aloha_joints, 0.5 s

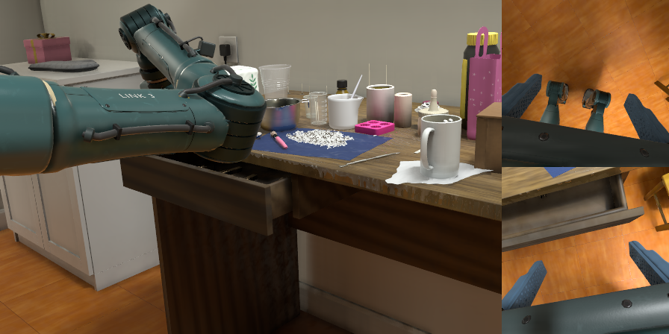R joints 74 47 -57 83 54 -102 70, 580 -372 147, 26 -27 -93, -71 -70 0, 110. L joints 97 11 -67 74 90 -115 65, 488 32 266, 0 0 -100, 0 -100 0, 110. Torso joints 178. Camera -378 -490 384, 96 3 -29, 1 -100 -6
[1.691, 0.189, -1.168, 1.298, 1.574, -2.011, 1.136, 1.00, 1.284, 0.815, -0.996, 1.442, 0.936, -1.785, 1.218, 1.00, 0.178]

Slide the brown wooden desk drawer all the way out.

[1.691, 0.188, -1.169, 1.298, 1.574, -2.011, 1.136, 1.00, 1.300, 0.783, -0.992, 1.276, 0.940, -1.723, 1.104, 0.45, 0.178]
